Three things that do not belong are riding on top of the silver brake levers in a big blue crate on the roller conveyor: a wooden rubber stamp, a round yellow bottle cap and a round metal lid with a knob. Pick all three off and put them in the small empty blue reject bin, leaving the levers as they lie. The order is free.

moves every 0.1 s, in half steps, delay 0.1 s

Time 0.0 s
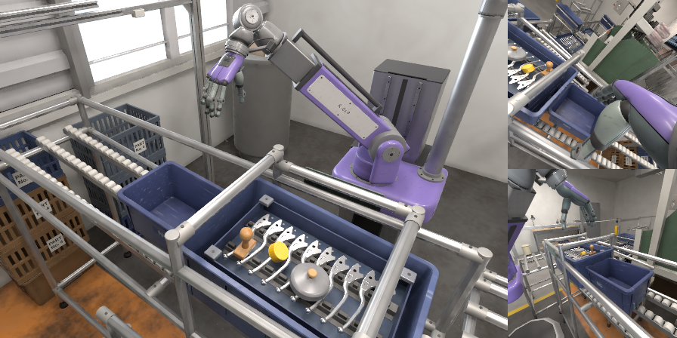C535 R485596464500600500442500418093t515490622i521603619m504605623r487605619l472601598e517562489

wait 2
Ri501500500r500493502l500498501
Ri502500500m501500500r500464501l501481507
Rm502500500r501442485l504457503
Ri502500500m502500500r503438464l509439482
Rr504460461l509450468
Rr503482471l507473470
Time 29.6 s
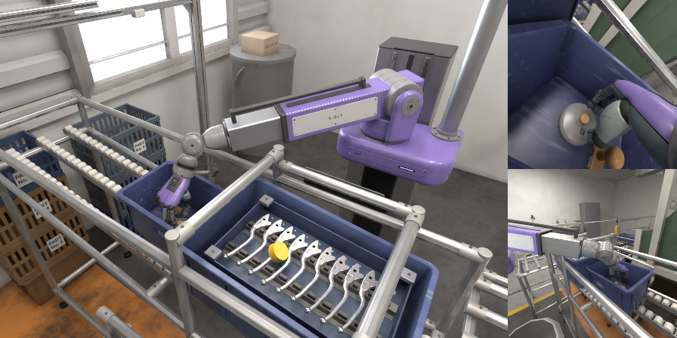C535 R445673438501600506442506419035t514523622i524573623m506573623r491531578l482532570e482618465

R511396493504494498500
R513390490504492498500t500498500i500502500m500502500
R514386488504492498500i500501500
R516382487504492498500t500497500i500502500m500503500
R517382485505492497500t500499500m500501500
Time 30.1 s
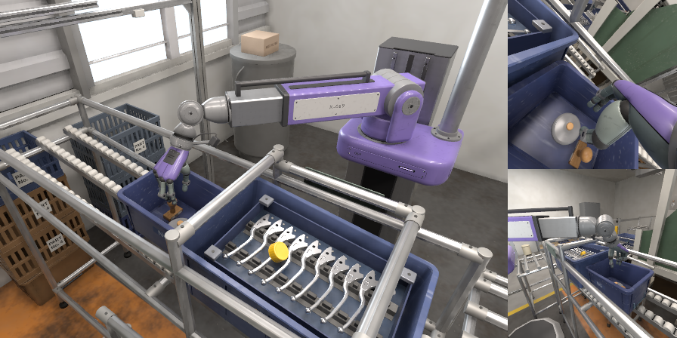C535 R448647437501600510447509416040t515520622i524575623m506575623r491531578l482532570e484595463

R525386479505490497500t500497500i500503500m500503500
R534394474505490497500t500499500i500501500m500501500
R547406461505490497500t500496500i500504500m500504500
R560420448505490497500t500499500i500501500m500501500
R571440437505490497500t500496500i500504500m500504500
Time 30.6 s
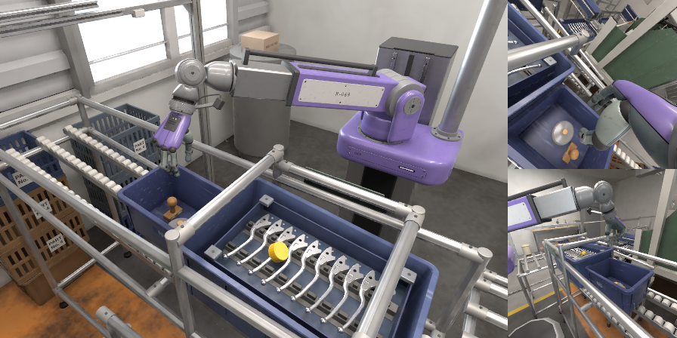C535 R455620431502599515454514412045t515517622i524578623m507578623r491531578l482532570e488571456

R580458433505490497500m500502500
R582476430504490498500t500496500i500504500m500504500
R582488430503492497500m500502500
R586498425503492497500t500497500i500503500m500503500
R590502423504492495500
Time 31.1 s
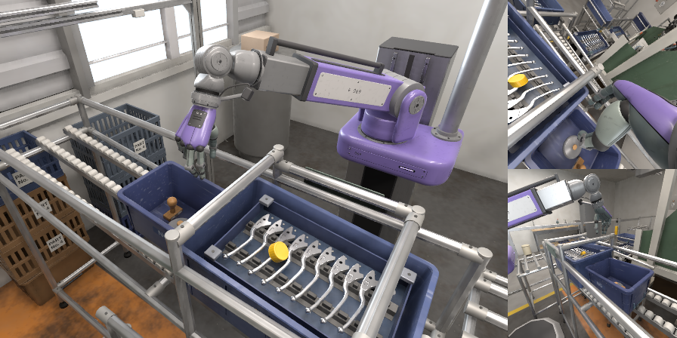C535 R475610414502598519462518409055t515513622i524583623m507583623r491531578l482532570e503563441

R591506425504492498500t500497500i500503500m500503500
R592512428504492498500
R589522431503492497500t500496500i500503500m500503500
R583536436504490495500
R577554446503492497500t500497500i500503500m500503500
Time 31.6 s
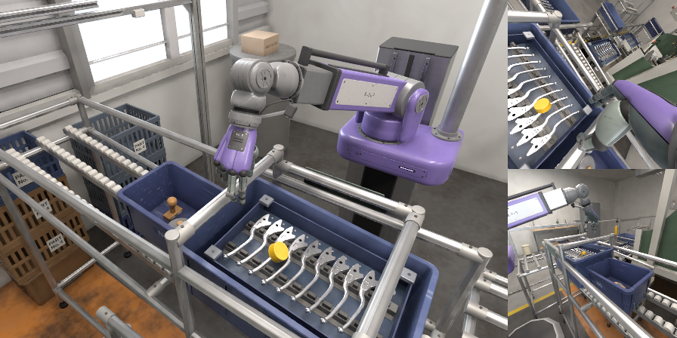C535 R497613395502597523468523408062t515509622i524587623m507586623r491531578l482532570e521565425

R572574458504492498500
R556590478i500501500
R539598496
R521588509
R508570512
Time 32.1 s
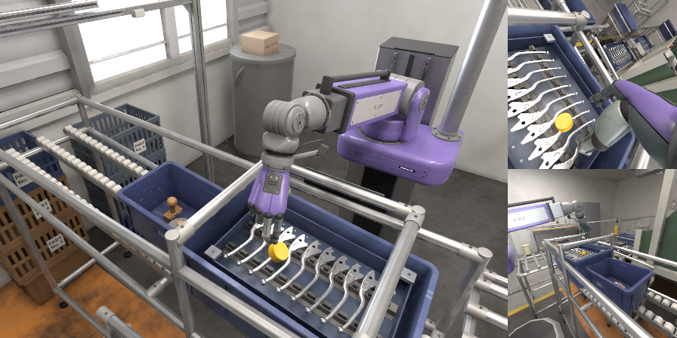C535 R513632386502596527474526407067t515506622i524589623m507589623r491531578l482532570e533580417

R502544510
R502526507
hold
hold
R499498502
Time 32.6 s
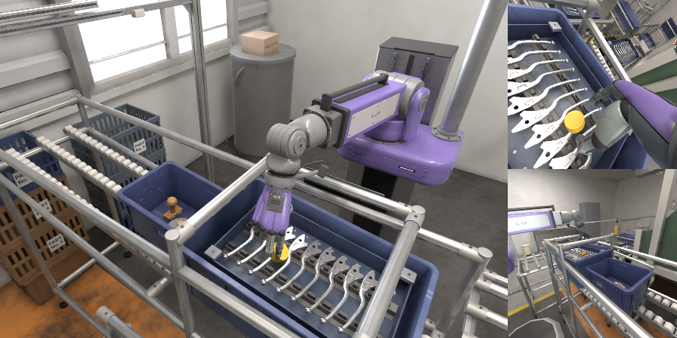C535 R515644388502596526474526407067t515506622i524589623m507589623r491531578l482532570e535590419

hold
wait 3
R502510504498500499500i500501500m500499500
R502522507t501505500i500499500m500497500r500500498l501500499
R504536511497500500500t500501500i500501500m500499500r500500499l500500501
R507544513497500500500t500502500i500497500m500498500l500500501
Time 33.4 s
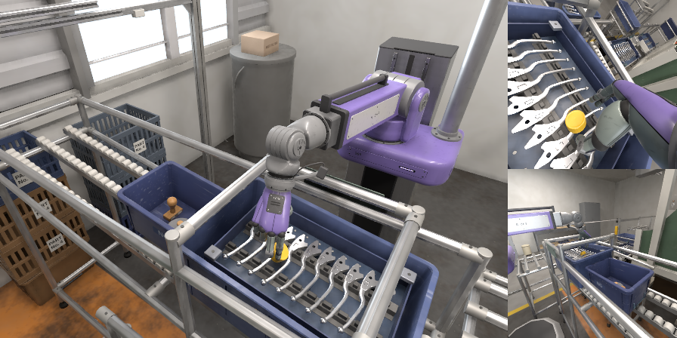C535 R515646388503597525474525407067t515507622i524589623m507588623r491531578l482532570e535591420

R507542511t500502500i500498500m500498500l500500501
R505534507t500507500i499495501m500495500r500499497l501500497
R503524505t500501500i500498500m500497500r500500501l501500500
R502518507i500499500m500499500r500500501
R501510506t500502500i500498500m500499500r500500499l501500501
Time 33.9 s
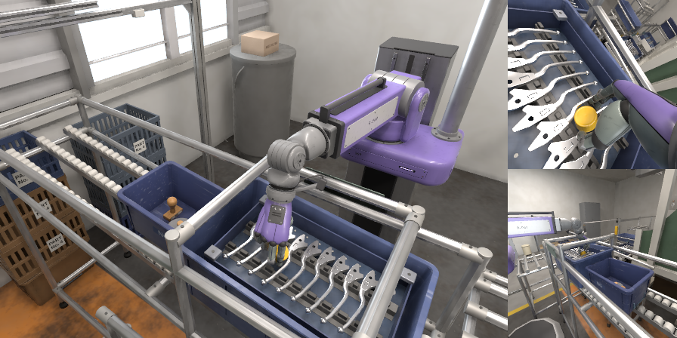C535 R516655390503597524474524407056t515513622i523585623m507584623r492531577l482532569e536599423

Rt500501500i500501500m499500500r499500500l500500501
Rt500501500i500499500r499500500
Rt500501500i500497500m500498500r500500501
Rt500504500i500493500m500495500
Rt500508500i500491500m500492500
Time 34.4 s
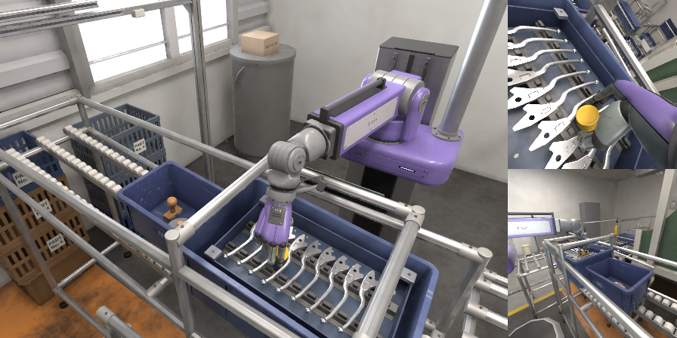C535 R516656391502597523474523406056t515513622i524585623m506583623r491531578l481532570e537600423

Rt500510500i500491500m500490500
Ri500492500m500495500r500500499
Rt500494500i500493500m501500500
Rt500498499i500504500m500497499
Rt501504499i499503500m500495499r500499497l501500498
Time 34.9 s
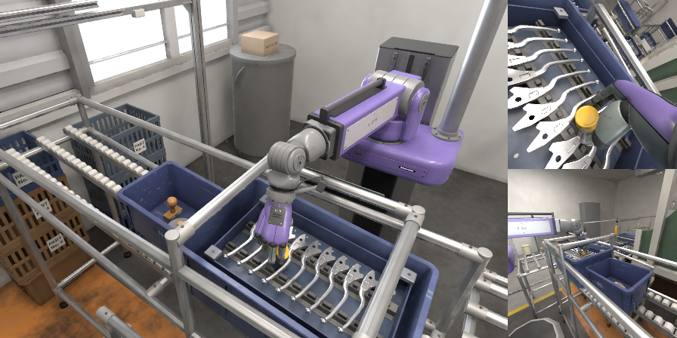C535 R516656391502597524474524407044t515516622i524576623m506576623r491531578l482532570e537600423

Rt501511498i499500499m500493498r500499496l502499496
Rt501513498i499494499m500490498r500499496
Rr500499496l502500496
Rt500511498m500490498r500499496l502500496
Rr500499496
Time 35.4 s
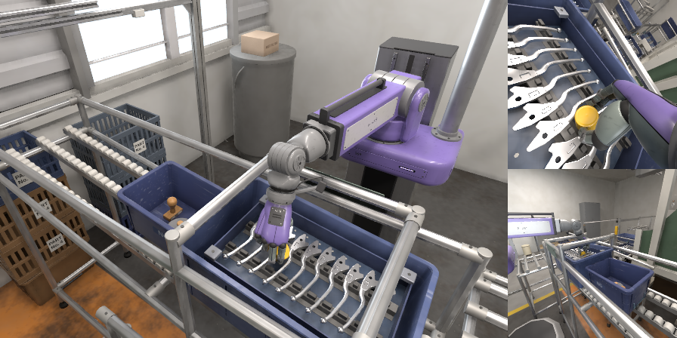C535 R516657391502597524474524407041t516518622i523576623m506574623r492530574l483531565e537600423

Rr500499496l501499496
Rt499512498r500499496l500499496
hold
R499492502r500499496l500500498
R499480502r500499496l500501498
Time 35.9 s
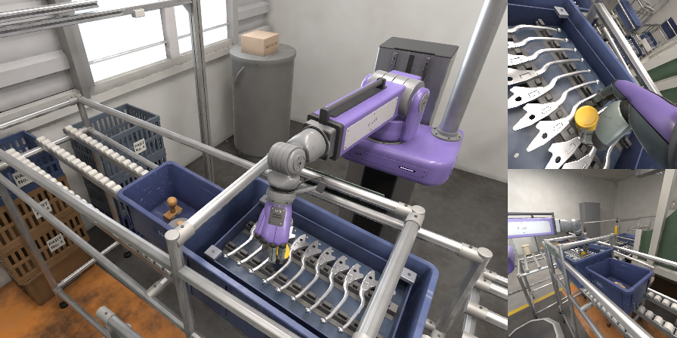C535 R516656391502597524474524407041t515518622i523576623m507574623r492529569l483530559e537600423

R497462500
R497444497
R498438499r500500497
R500444500
R502460501
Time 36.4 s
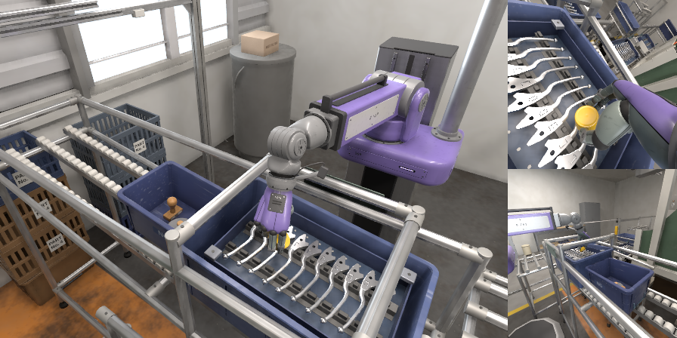C535 R516645390502597524474524407041t515518622i523576623m507574623r492528566l483531557e536592423

hold
R499494502
hold
hold
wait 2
R500484503497502497500
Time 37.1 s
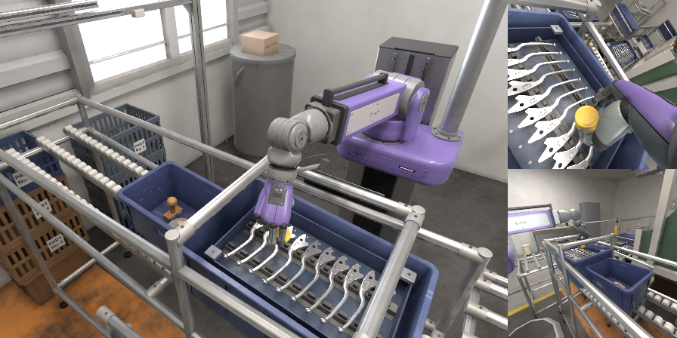C535 R516641390502597524474524407041t515518622i523576623m507574623r492528565l483531557e536588423

R499464504494504498500
R491432508493508497500
R482408513489512494500
R466398524488514493500
R451402532485516493500
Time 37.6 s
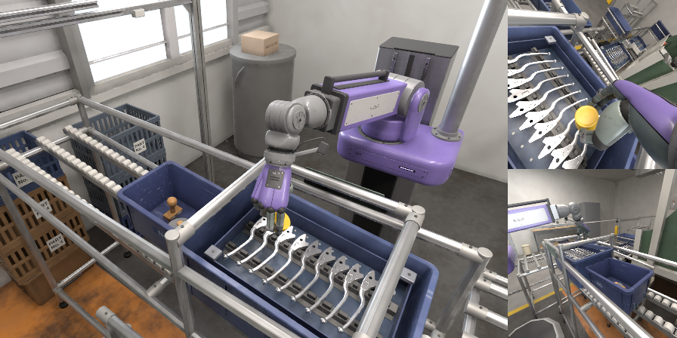C535 R514630391506598519469520407041t515518622i523576623m507574623r492528565l483531557e534579426

R432416540483518492500
R417428546482518491500
R406450553483518492500
R401470559485518493500
R400492563486516492500
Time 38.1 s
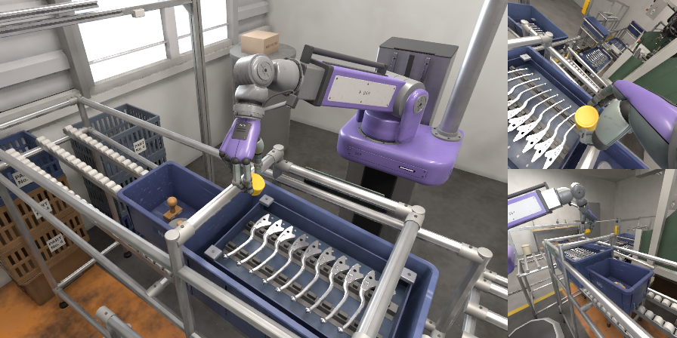C535 R497610401515599503457509410041t515518622i523576623m507573623r492528565l483531557e519565438

R401506562486516492500
R404524562485516493500
R410542558487516494500
R423562551490512497500
R438578542496508499500
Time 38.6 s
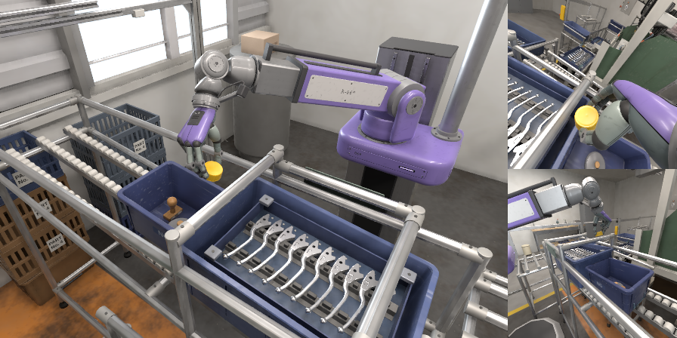C535 R473613415521597488445502416041t515518622i523576623m507573623r492528565l483531557e498570454

R454594532
R466604526
R476608517499500502500
R483610512
R487612507
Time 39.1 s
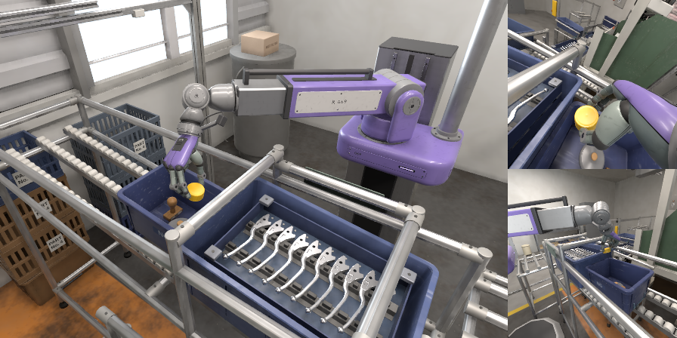C535 R461637423522596485443500418041t515518622i523576623m507573623r492528565l483531557e488591461

R489616507502500501500
R491616508
R492612509
R494602508
R496590505
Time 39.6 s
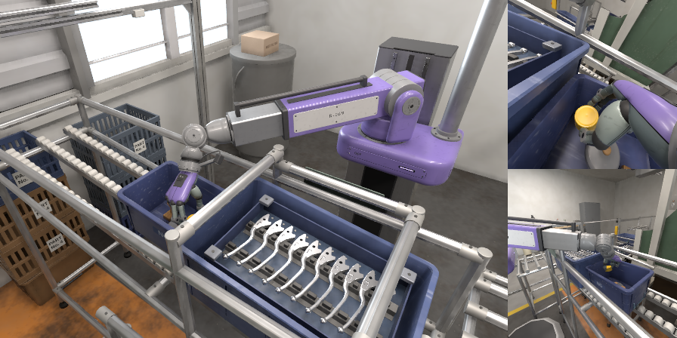C535 R458666425522596485443500418041t515518622i523576623m507573623r492528565l483531557e484615463

R496572505
R498558506
R498540506
R497524503t501509498i500498500m499493498r500501499
R499512502t500503500i500499500m500498500r500500499
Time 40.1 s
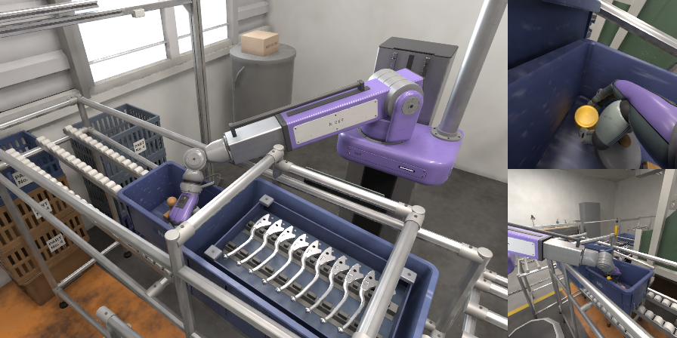C535 R457684426522596485443500418041t515518622i523576623m507573623r492528565l483531557e483630463

Rt500499500i500501500m500501500r500499500
Rr500499500
Rt500499500i500501500m500501500
Rt500499500i500501500m500501500
Rt500497500i500503500m500503500
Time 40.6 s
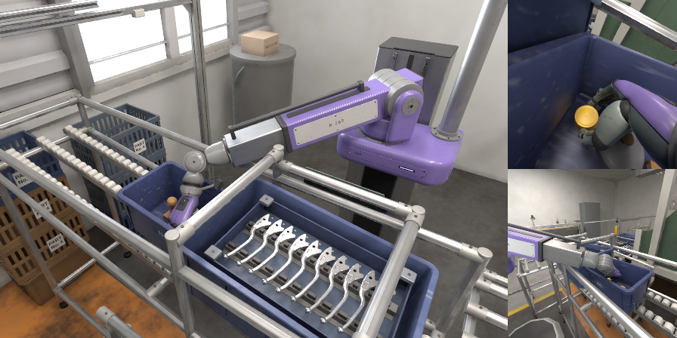C535 R457686426521597485443500418044t515517622i523577623m506575623r492527566l483531557e483632464

Rt500494500i500507500m500508500r500501502l500500503
Ri500507500m500509500r499503507l499500505
Ri500504500r499502507l499501510
Rl500501506
Rr500502506l500501505
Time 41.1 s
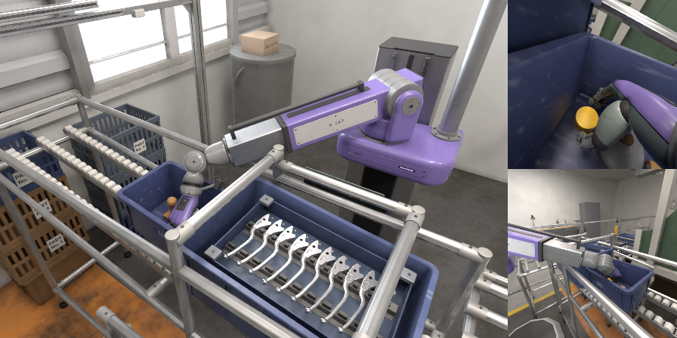C535 R457686426521597485443500418058t515511622i524584623m506584623r492529571l482531562e483632464

Rr500501503
Rr500501503l500501502
Rr500501502l500501504
hold
Rl500500503
hold
R502490501
R503472500
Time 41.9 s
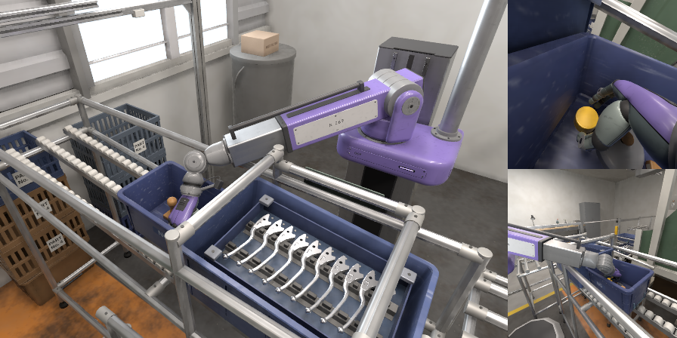C535 R457686426521597485443500418059t515510622i524584623m506585623r492532578l482532570e483632464

R504452498t500501500i500499500m500499500
R505434494
R506416492t500502500
R506402489t500505499i500496500m500497499r500499499
R508394491t500501500i500497500m500498499r500499500
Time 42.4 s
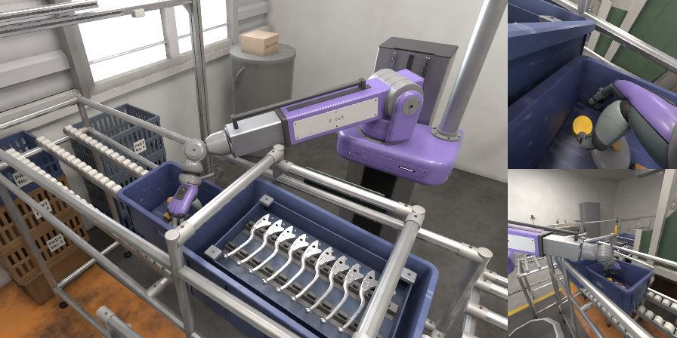C535 R457673425521597485443500418057t515511622i524584623m506584623r492532578l482532570e484621463

R509390495i500498500
R510390500
R509390505t500498500i500502500m500502500r500500499
R507396508t500497500i500504500m500504500
R507400511t500494500i500508500m500507500
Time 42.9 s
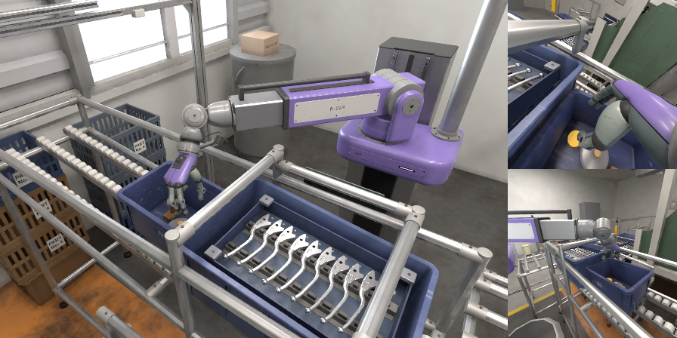C535 R459646424521597485442500418054t515512622i524581623m506582622r492531578l482532570e486598462

R505416509t500498500i500504500m500503500
R505442507t500496500i500505500m500504501
R503468503t500497500
R502486501
Rm500501500
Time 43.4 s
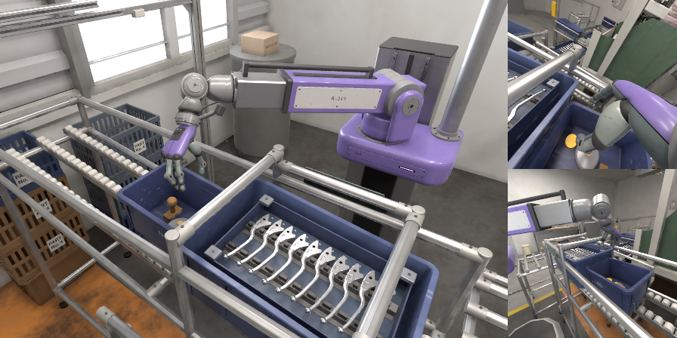C535 R460628426521597485443500418067t515507622i524589623m507589623r492531578l482532570e487583464

hold
hold
R502498501
hold
hold
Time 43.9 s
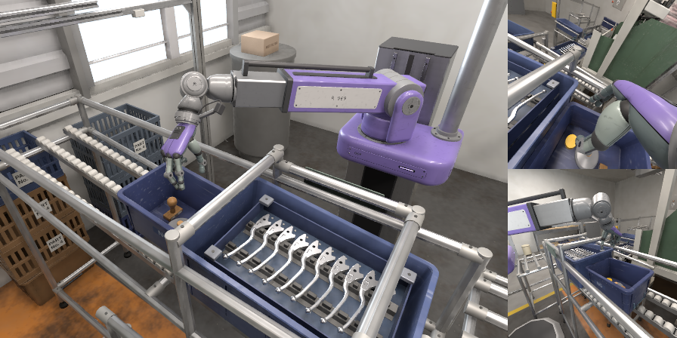C535 R460628426521597485443500418069t515506622i524590623m507590623r492531578l482532570e487583464

hold
hold
hold
hold
hold
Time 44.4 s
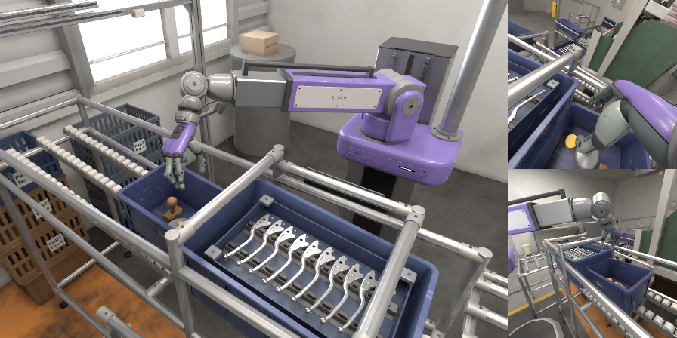C535 R460628426521597485443500418069t515506622i524590623m507590623r492531578l482532570e487583464

done
